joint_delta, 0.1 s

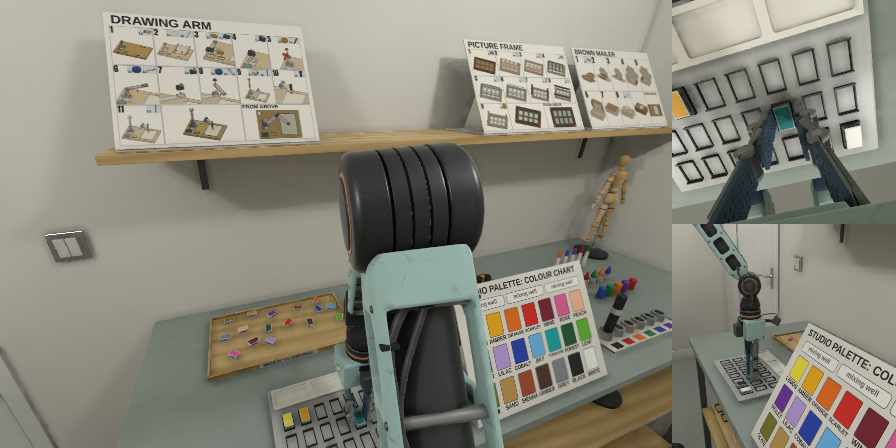R joints 1 22 -13 125 8 34 -20, 404 -84 38, 0 0 -100, 0 -100 0, 24. Torso joints 343. Base. Camera 8 105 666, 87 -30 -39, -33 -95 0

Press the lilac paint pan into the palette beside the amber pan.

R497489498495494515504500
